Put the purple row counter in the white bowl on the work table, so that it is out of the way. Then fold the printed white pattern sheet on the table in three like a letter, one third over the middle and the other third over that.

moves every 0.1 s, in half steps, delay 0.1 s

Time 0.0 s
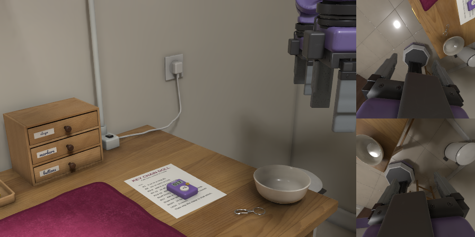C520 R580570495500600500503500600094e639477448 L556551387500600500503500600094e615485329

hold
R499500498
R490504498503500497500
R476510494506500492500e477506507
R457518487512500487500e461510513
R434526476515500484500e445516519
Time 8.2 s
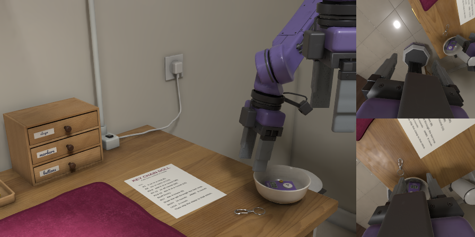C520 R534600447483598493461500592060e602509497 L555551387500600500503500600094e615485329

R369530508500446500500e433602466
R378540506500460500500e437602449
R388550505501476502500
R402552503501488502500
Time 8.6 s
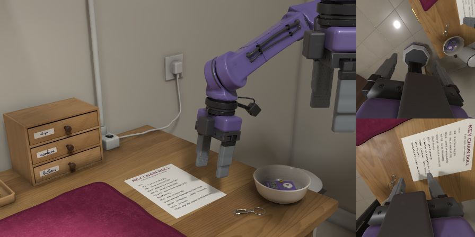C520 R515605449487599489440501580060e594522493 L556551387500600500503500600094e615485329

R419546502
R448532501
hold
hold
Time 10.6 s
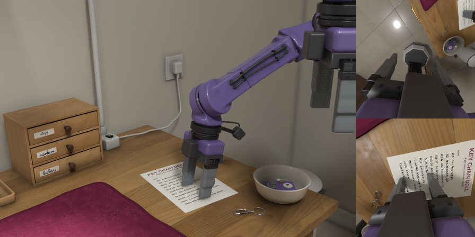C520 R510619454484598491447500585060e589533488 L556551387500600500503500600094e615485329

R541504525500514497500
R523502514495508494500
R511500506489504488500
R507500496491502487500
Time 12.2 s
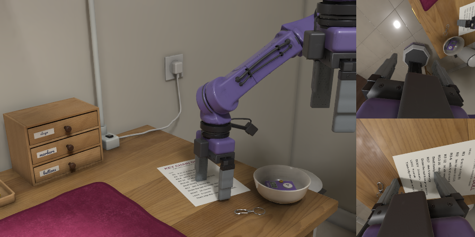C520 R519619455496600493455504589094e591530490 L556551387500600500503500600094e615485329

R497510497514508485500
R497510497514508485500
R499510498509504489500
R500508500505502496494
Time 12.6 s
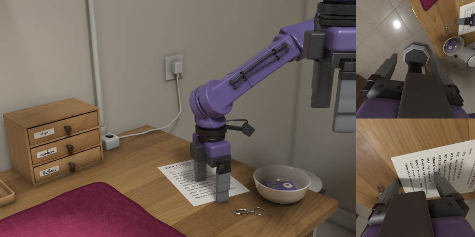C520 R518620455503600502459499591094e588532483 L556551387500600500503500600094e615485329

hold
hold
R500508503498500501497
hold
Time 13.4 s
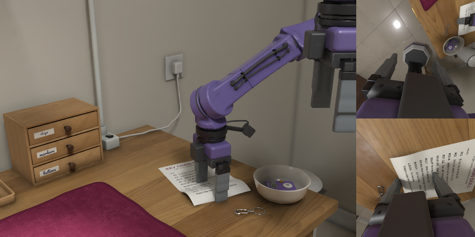C520 R518620455499600501459499591085e589531484 L556551387500600500504500600094e615485329

R500502503479500534503e531468572
R501502502478500538500
R501502502477500541500
R501502502477500541500
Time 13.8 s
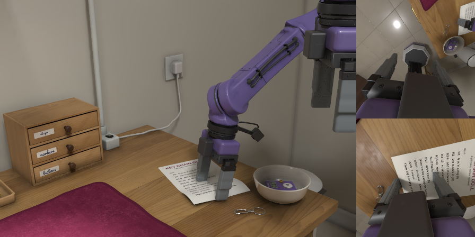C520 R518619455481598491459500591088e593526493 L556551387500600500503500600094e615485329

R503502500477500541500
R503502500478500538500e529476536
R504500499474500522500
R503496500470500502500
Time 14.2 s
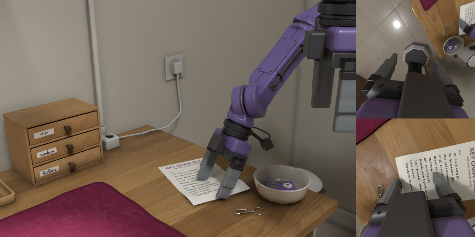C520 R518618455457588479459502591088e599520502 L556551387500600500504500600094e615485329

R501492502467500489497
R500490506464500483509
R498490507464500483500
R496492511466500482490
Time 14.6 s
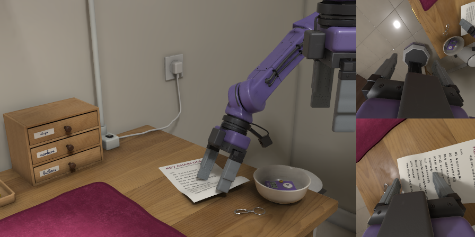C520 R518616455463585463460521589087e603529512 L556551387500600500503500600094e615485329

R495494515466500482490
R493494514467500484497
R495498512475500490500
R498500507486500493500
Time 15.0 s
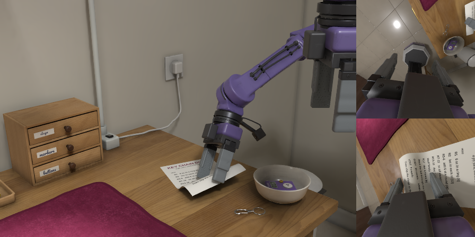C520 R517614457470581450463538585073e604536515 L556551387500600500503500600094e615485329

hold
hold
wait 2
R500504500497500500500
R500502497496500498512
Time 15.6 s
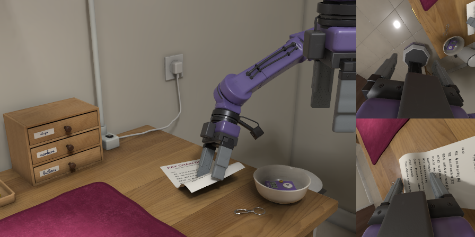C520 R517614458471580447464542583073e605538516 L556551387500600500503500600094e615485329

R502500496493500495500
R502500496493500495500
hold
hold
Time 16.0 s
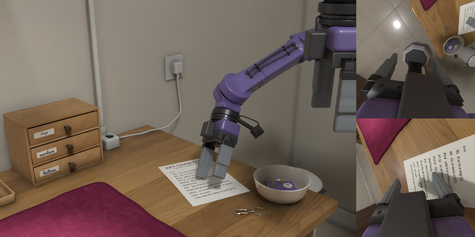C520 R517613457472578445464545582085e605539517 L556551387500600500504500600094e615485329

hold
hold
hold
R502510493510500494500
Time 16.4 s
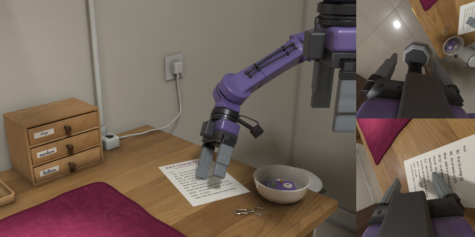C520 R517613457472578445464545582085e605539517 L556551387500600500504500600094e615485329

R502514487525498492503
R504518483535494488500
R505522485541490486504e459468440
R505522488544488483500e458474433
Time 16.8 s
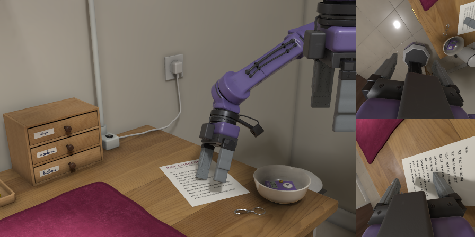C520 R518615455477588458464532587092e600533510 L556551387500600500503500600094e615485329

R503526492545488482500
R505526493542490482500
R503524495540492481500
R503520495534494484500
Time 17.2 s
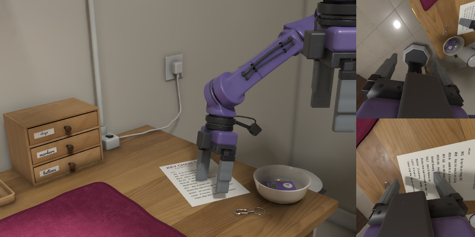C520 R518618454488597481461513591092e594530498 L556551387500600500504500600094e615485329

R503518497527496485500
R503512497516498488500
R502508499508498493500
R502506499
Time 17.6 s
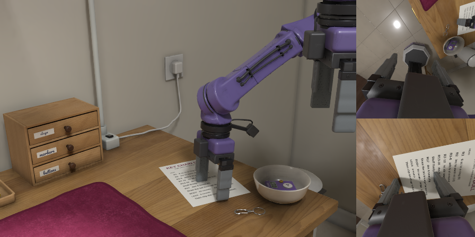C520 R518619454495600494459504591092e591530490 L556551387500600500503500600094e615485329

hold
hold
R499506498503504495500
R497508497508508491500
R496510498511510485500
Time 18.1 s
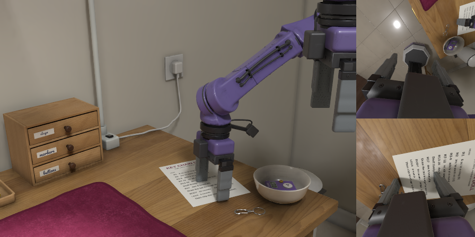C520 R518619454496600495460503592092e590531487 L556551387500600500503500600094e615485329

R496510498512508484500
R499510498509506489500
R500508500505502496495
hold
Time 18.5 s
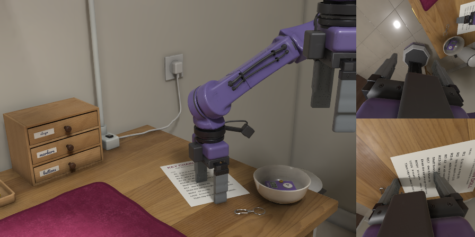C520 R517620454503600502464499593092e588533482 L556551387500600500503500600094e615485329

hold
R501508502498500501500
hold
R501508502498500501500
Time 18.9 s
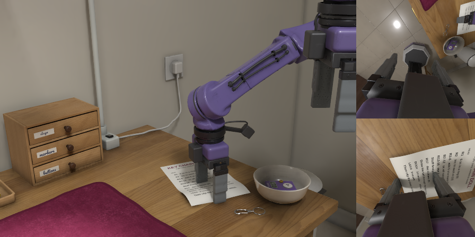C520 R518620454502600502464499593087e588533482 L556551387500600500503500600094e615485329

R501508502497500503500
R500506503492500512500
R500504503484500524500
R501502502481500536500
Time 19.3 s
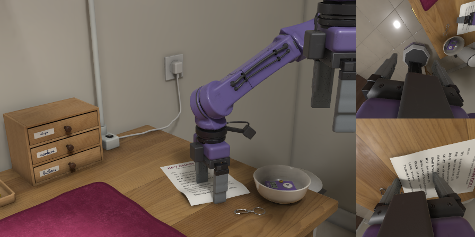C520 R517620454497600500464499593087e590530486 L556551387500600500503500600094e615485329

R501502502480500541500e535462570
R501502502480500541500
R501502502480500541500
R501502502481500543500
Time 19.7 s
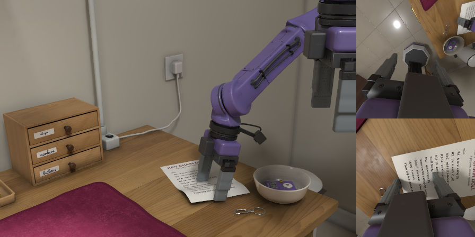C520 R517619454474596490465500594087e595523496 L556551387500600500503500600094e615485329

R503502500482500540500e525468526
R504500499476500524500
R503496500473500505500
R501494502471500494500
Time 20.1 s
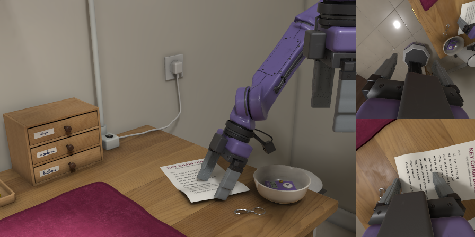C520 R518618454455587480465503593087e599520502 L556551387500600500504500600094e615485329

R501494502471500488500
R500494503471500488500
R500494503474500488500
R500494506474500488500
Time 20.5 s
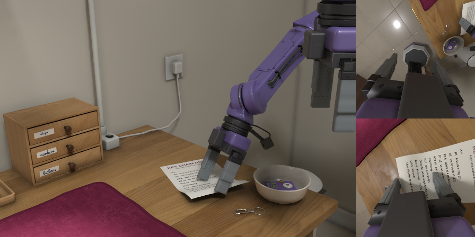C520 R518616454459586469465517592087e601526509 L556551387500600500503500600094e615485329

R498496507473500487497
R498494507470500487500
R498494507470500487500
R500498506
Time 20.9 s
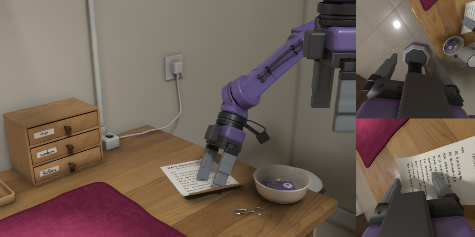C520 R517614455465583456467532589084e604533515 L556551387500600500503500600094e615485329

R500502503488500495500
R501504502
hold
hold
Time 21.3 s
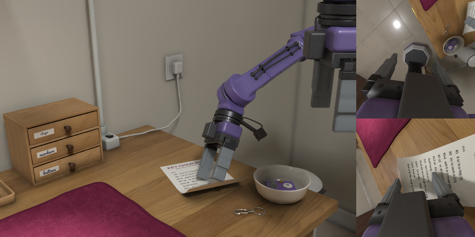C520 R517613456467580449468541585083e605537517 L556551387500600500503500600094e615485329

hold
hold
R498508504497500497490
R498508510493500495500
R493504514483500493500
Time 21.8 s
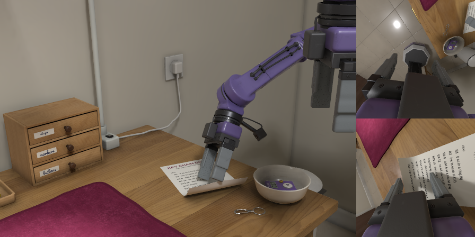C520 R517614456468579448468543585073e605538517 L556551387500600500504500600094e615485329

R493502517477502488496
R493502519467502484500
R491500521462502480493
R491504521460502479500
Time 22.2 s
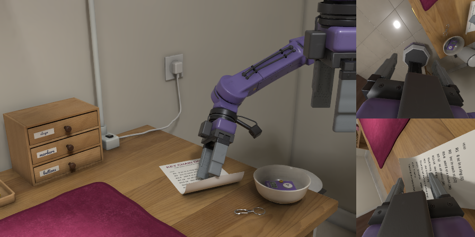C520 R516613459474572436473558577061e605544517 L556551387500600500503500600094e615485329

R490504519462502480493
R492508518466502482500
R493508517468504485493
R495512515475502487500
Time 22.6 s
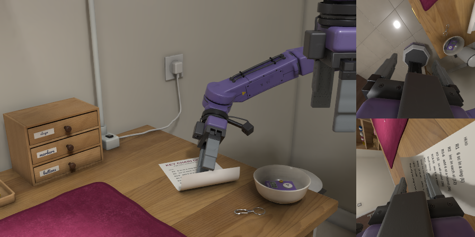C520 R514613462480560422482575563045e604552515 L556551387500600500503500600094e615485329

R495512512480502489493
R495516512486502491500
R495514510491502492492
R495516510495502494500
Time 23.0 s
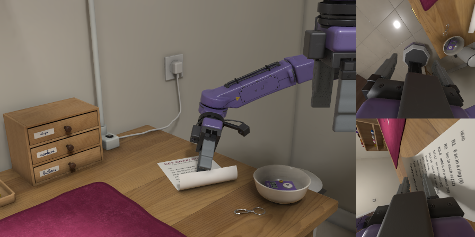C520 R514614464482553417487582556029e602555513 L556551387500600500503500600094e615485329

R495512507499502496493
R497510505500502497500
R498500504503500500497
R498496507515500508500
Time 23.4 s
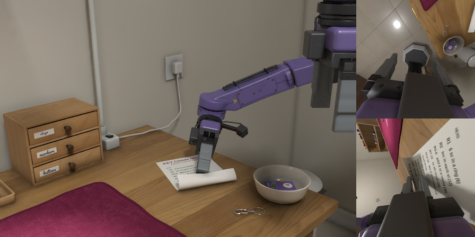C520 R513616465483552416489583554018e601557511 L556551387500600500503500600094e615485329

R496490511529498515500
R493486517539496524500
R490486519548492527504e515452524
R488484523552490532500
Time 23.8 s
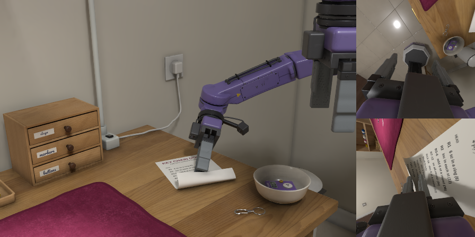C520 R512614467478565428479569569018e603550515 L556551387500600500503500600094e615485329

R487484525555486532508
R486482523556472534500
R484482522557458532503
R485482516555442529500
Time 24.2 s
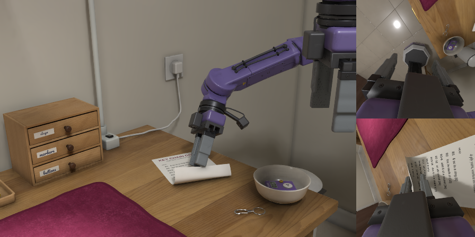C520 R510612471472579445461543581029e605544517 L556551387500600500504500600094e615485329

R486484512552430526500
R488484508547422523500
R491488505540420518500
R493490501535420512500
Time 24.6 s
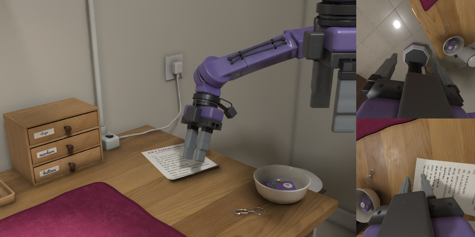C520 R508608473479590461422509562029e599539510 L556551387500600500503500600094e615485329

R497498500529422506500
R499506496530434498500
R502514496532448494500
R503522495539468490500e469508437
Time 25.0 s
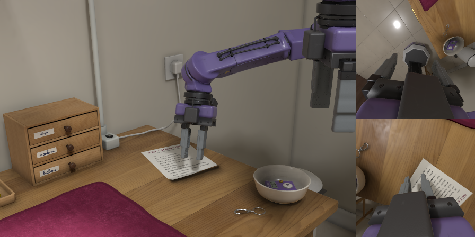C520 R507609473493596472403500526029e593541500 L556551387500600500503500600094e615485329

R505530496545484490497
R503536497543496492497
R502538499536500493500
R500536500523502496500
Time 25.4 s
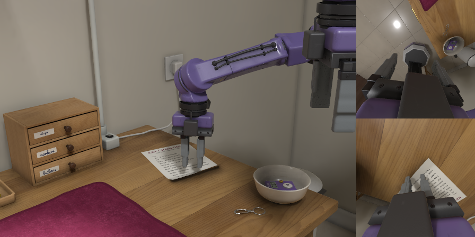C520 R508614473499600493402500519026e590541492 L556551387500600500503500600094e615484329

R500534500
R501528502
R501522502
R500512500
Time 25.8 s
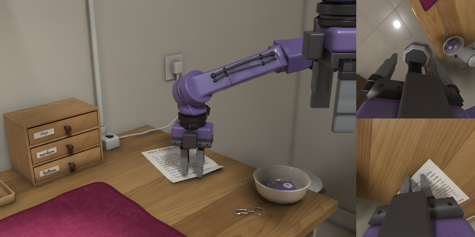C520 R508619473500600500402500520026e588544487 L556551387500600500503500600094e615484329

hold
hold
hold
R505504490
R510504478
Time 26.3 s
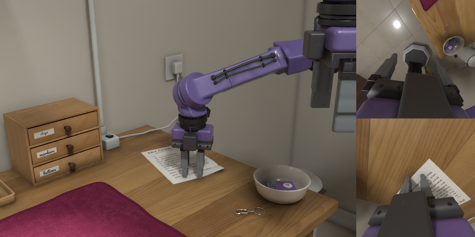C520 R508620473500600500402500520026e588545487 L556551387500600500503500600094e615484329

R521504460
R528504444
R538504427
R543504415e502480506
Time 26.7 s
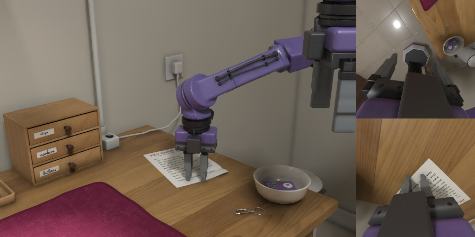C520 R511620466500600500402500520026e589541489 L556551387500600500503500600094e615484329

R544504414
R541504422
R532504440
R523504456
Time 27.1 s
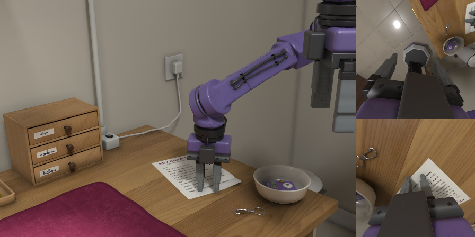C520 R518620452500600500402500520026e589538488 L556551387500600500504500600094e615485329

R515500474
R507494486
R503476497500506500500
R500460503500516500504
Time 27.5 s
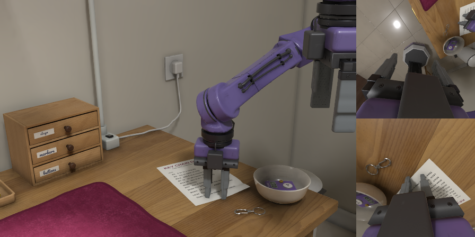C520 R521620448500600500402500520026e589536488 L556551387500600500503500600094e615485329

R497460508502538499500
R495472512502558499519e502482496
R493486517503574497500e501486492
R491494521503582497521e501490492
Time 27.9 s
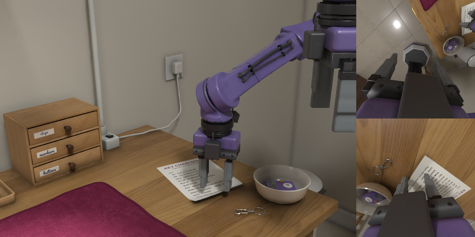C520 R520614450500600501409500542049e589532488 L556551387500600500503500600094e615485329

R491500521503584497500e499494490
R493504519502582499524
R495506518502574499500
R496508514502562499500
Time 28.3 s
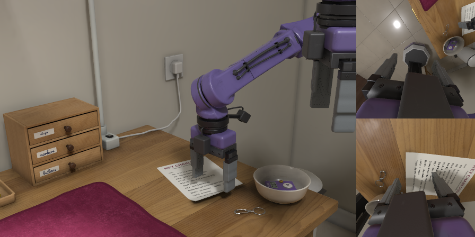C520 R519614453502600502439500580094e589531486 L556551387500600500503500600094e615485329

R496506511502540499500
hold
hold
hold
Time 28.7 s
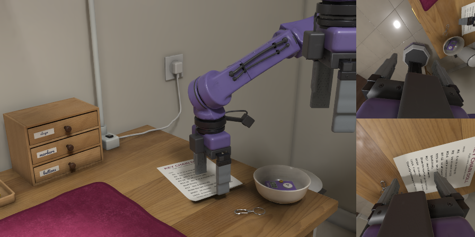C520 R518615455503600502459500591094e589531485 L556551387500600500503500600094e615485329

hold
R498498501492498518500
R498498504482498537500
R498494507474496552500e551460604
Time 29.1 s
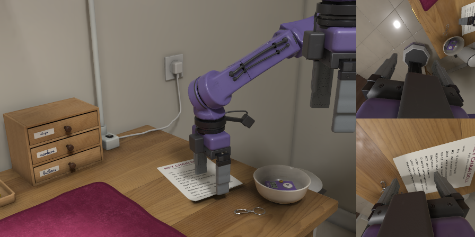C520 R518615455498600500459500591094e591528490 L555551387500600500503500600094e615485329

R501492507471494558500
R501490504469492556500
R500492500471494552500
R500504497479496537500e533502550
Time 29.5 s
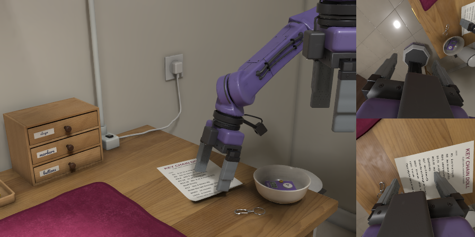C520 R518614456467593483456501590094e600524506 L556551387500600500504500600094e615485329

R500518497
R500526497
R500528500
R500522500
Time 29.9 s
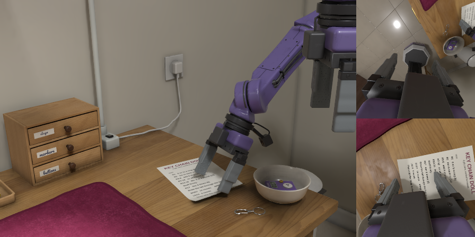C520 R518617456456587476454502589094e601526509 L556551387500600500503500600094e615485329

R501516502497500500494
hold
R501508502495500497500
R500504503488500492497
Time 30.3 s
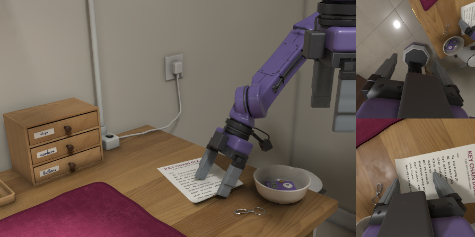C520 R518618456456586475454502589088e601526509 L556551387500600500503500600094e615485329

R498500504481500487500
R497496505473500484500
R497494508466500482497
R495494512464500481500
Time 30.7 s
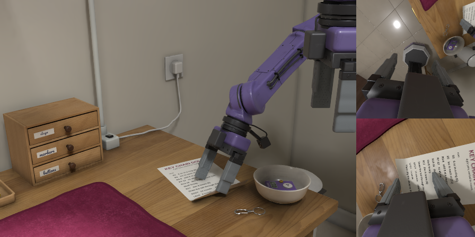C520 R517617456461586467455514588082e603532513 L556551387500600500504500600094e615485329

R495494512463498482492
R493496514463498482500
R495496512466498482500
R495498510475500487500
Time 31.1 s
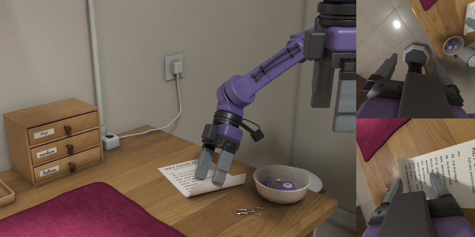C520 R516615458469581450457536583073e605541517 L556551387500600500503500600094e615485329

hold
hold
hold
hold
